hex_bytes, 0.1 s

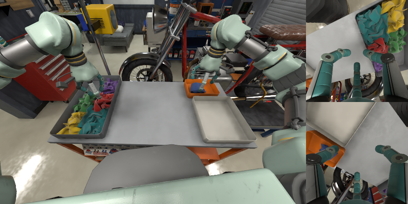R 265 355 437, 0 100 -1, -99 0 -11, 99, tips 0 -57 147, 50 29 147, -50 29 146. L -261 333 336, 0 100 0, -99 0 -12, 36, tips 0 26 147, 23 -13 147, -23 -13 147. Base. Head -7 50. Camera 1497, 0 77 64, 100 0 0

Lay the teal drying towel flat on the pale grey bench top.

7F57FE7A68008008004D18008008008008008008008008008027FE7A1800800800BDC800800800800800800800800800800800800800800
